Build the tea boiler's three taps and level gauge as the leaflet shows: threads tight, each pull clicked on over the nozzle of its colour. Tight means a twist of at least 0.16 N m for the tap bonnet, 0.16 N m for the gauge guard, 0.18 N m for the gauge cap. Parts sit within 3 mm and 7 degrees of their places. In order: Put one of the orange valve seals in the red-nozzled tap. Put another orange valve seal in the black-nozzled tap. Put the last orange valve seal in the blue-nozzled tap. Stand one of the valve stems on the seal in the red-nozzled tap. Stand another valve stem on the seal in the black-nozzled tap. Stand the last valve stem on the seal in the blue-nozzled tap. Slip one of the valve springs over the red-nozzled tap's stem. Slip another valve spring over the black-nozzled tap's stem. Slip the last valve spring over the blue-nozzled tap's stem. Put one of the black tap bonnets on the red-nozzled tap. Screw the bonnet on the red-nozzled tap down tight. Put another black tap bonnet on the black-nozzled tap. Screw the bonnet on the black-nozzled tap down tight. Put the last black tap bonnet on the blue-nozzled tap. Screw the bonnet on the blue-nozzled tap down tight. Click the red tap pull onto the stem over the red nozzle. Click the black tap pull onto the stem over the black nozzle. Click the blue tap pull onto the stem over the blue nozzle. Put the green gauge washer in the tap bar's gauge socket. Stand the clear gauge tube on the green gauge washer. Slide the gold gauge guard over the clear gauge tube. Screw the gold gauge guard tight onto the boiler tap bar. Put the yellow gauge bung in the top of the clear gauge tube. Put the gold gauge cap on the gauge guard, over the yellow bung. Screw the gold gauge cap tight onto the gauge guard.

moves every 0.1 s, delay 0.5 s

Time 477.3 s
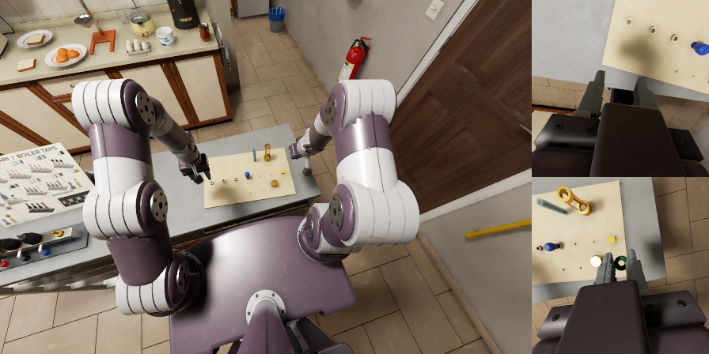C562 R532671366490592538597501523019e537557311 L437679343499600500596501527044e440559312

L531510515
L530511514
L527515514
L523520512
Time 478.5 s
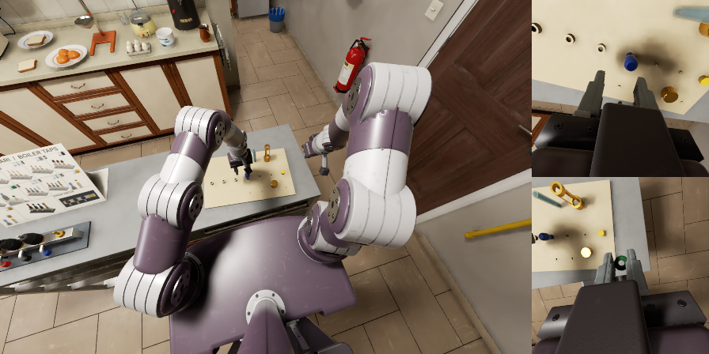C562 R541664363489592538596501527019e542550308 L474699362499600499596501527044e464585324

hold
hold
R499499499 L499499499
R498499499 L498499499
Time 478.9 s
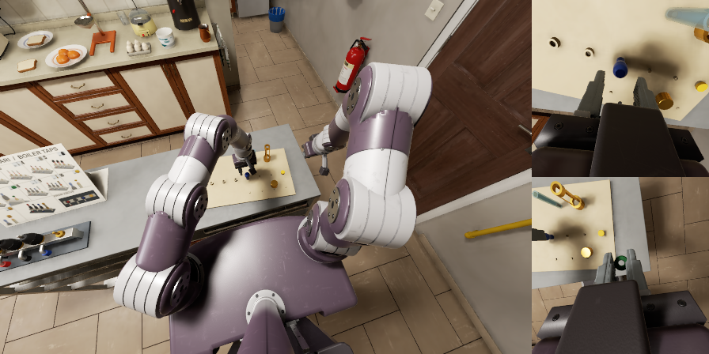C562 R541664362489592538596501527019e542550308 L476703364500600500596500527044e466590325

hold
hold
hold
L500503499
L500508499
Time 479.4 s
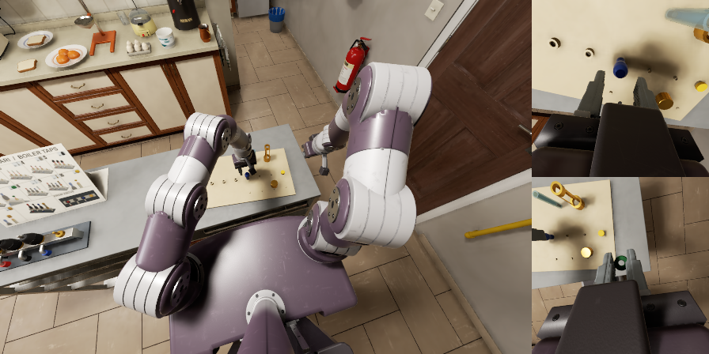C562 R541665363489592538596501527019e542550308 L476703364500600500596500527044e466590325

L500513499
L500516499
L500517499
L499517499
L499514499
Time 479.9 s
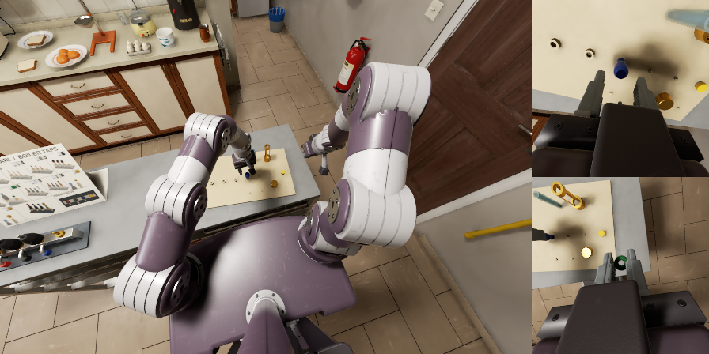C562 R541664363489592538596501527019e542550308 L476704364500600500596500527044e465590325

L500509499
hold
hold
hold
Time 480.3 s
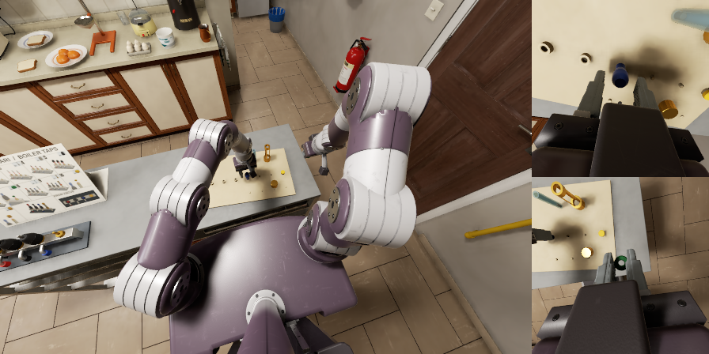C562 R541664363489592538596501527019e542550308 L476711364500600500596500527044e466596326

hold
L499499499500500500493
hold
L499499499500500500493
